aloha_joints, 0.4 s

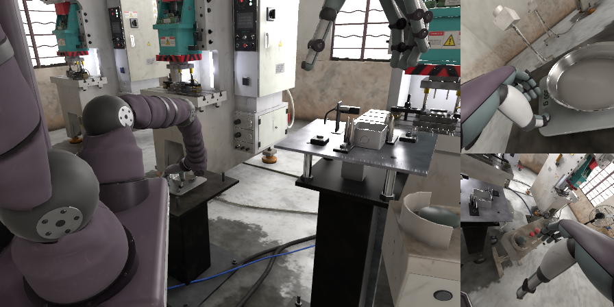R joints -25 -11 7 116 -40 57 42, 475 -164 697, 0 0 -100, 100 0 0, 114, tips 15 -24 137, 21 109 141, 4 109 141, -13 110 136, -28 111 118. L joints 58 77 -21 58 -61 47 141, 169 849 40, -20 13 -97, 83 -51 -24, 44, tips 15 -13 139, 21 -71 140, 4 -72 140, -12 -72 136, -28 -74 121. Torso joints 528. Camera 233 -589 738, 14 92 -35, 99 -16 -3
[1.018, 1.345, -0.368, 1.006, -1.064, 0.828, 2.461, 0.38, 0.015, -0.013, 0.139, 0.021, -0.071, 0.140, 0.004, -0.072, 0.140, -0.012, -0.072, 0.136, -0.028, -0.074, 0.121, -0.441, -0.190, 0.118, 2.016, -0.691, 0.991, 0.736, 1.00, 0.015, -0.024, 0.137, 0.021, 0.109, 0.141, 0.004, 0.109, 0.141, -0.013, 0.110, 0.136, -0.028, 0.111, 0.118, 0.528]

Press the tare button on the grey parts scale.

[0.994, 1.310, -0.384, 1.063, -1.065, 0.821, 2.478, 0.39, 0.015, -0.012, 0.140, 0.021, -0.072, 0.140, 0.004, -0.072, 0.140, -0.012, -0.072, 0.136, -0.028, -0.074, 0.121, -0.441, -0.190, 0.118, 2.015, -0.691, 0.991, 0.735, 1.00, 0.015, -0.024, 0.137, 0.021, 0.109, 0.141, 0.004, 0.109, 0.141, -0.013, 0.110, 0.136, -0.028, 0.111, 0.118, 0.528]
